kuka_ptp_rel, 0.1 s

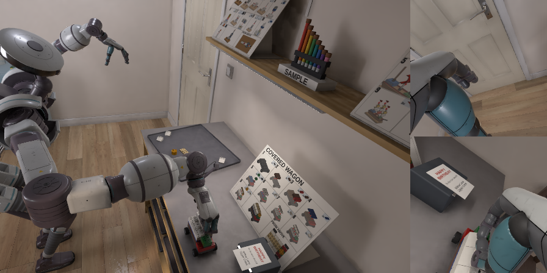R joints 145 84 -109 90 52 -97 99, 630 -803 94, 1 -6 -100, -10 -99 5, 0, tips 24 49 129, 28 68 132, 9 55 86. L joints 137 85 -65 118 83 -93 40, 597 484 329, 0 0 -100, -98 -18 0, 119, tips 21 14 152, 30 -130 154, 6 -130 154. Torso joints 283. Camera 269 -1279 866, 46 71 -53, 87 -47 11

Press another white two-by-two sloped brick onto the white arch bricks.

R: PTP_REL {A1 0.28, A2 0.05, A3 0.43, A4 0.08, A5 -0.10, A6 -0.38, A7 -0.33}
R: GRIP(0.4)
